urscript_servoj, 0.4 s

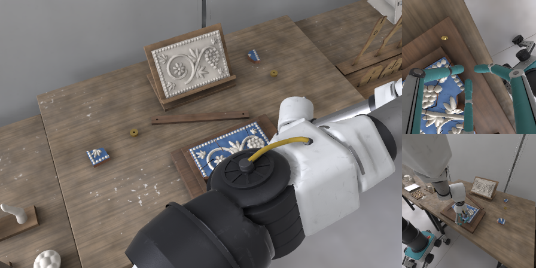R joints 62 108 -124 127 50 -39 -68, 150 -539 49, 0 0 -100, -24 97 0, 23, tips 0 -18 199, 15 9 200, -17 8 199. Torso joints 533. Base. Camera -50 -49 997, 40 -37 -84, -68 -74 0
servoj([1.0853, 1.8933, -2.1613, 2.2151, 0.8754, -0.6873, -1.1940])
rq_move(221)
set_thumb([0.000, -0.018, 0.199])
set_index([0.015, 0.009, 0.200])
set_middle([-0.017, 0.008, 0.199])
set_torso([0.533])
set_base([0.000, 0.000, 0.0000])

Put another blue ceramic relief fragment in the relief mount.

servoj([1.0507, 1.9811, -2.0499, 2.2965, 0.9571, -0.7530, -1.2706])
rq_move(200)
set_thumb([0.000, -0.024, 0.199])
set_index([0.021, 0.012, 0.200])
set_middle([-0.021, 0.012, 0.199])
set_base([0.000, 0.000, -0.0001])
